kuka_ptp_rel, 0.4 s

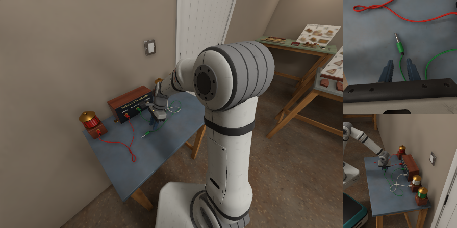R joints -29 17 113 25 55 -112, 414 290 56, -21 29 -94, 80 59 0, 29. Torso joints 380. Base. Camera 5 156 564, 71 5 -70, 7 -100 0

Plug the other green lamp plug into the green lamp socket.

PTP_REL {A1 -0.95, A2 -0.80, A3 -0.31, A4 3.44, A5 2.02, A6 -0.50}
